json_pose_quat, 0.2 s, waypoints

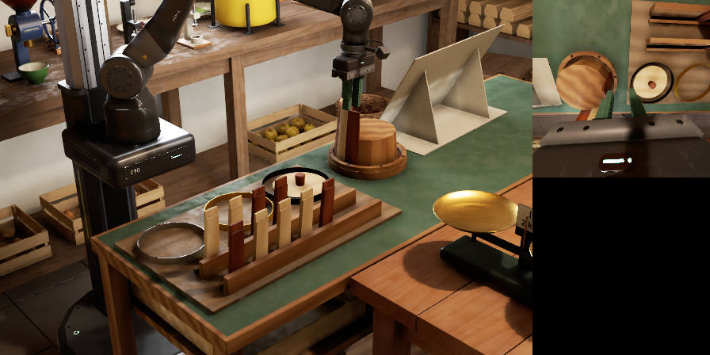R 550 338 211, 1 -8 -100, 14 -99 8, 27. Base. Camera 1838 -975 936, -70 56 -45, 64 77 -4
{"arm": {"position": [0.550, 0.338, 0.211], "rotation": [0.040, 0.997, 0.070, 0.004], "gripper": 0.027}, "base": [0.000, 0.000, 0.000]}

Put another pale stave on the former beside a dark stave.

{"arm": {"position": [0.609, 0.237, 0.211], "rotation": [0.039, 0.977, -0.208, -0.008]}}
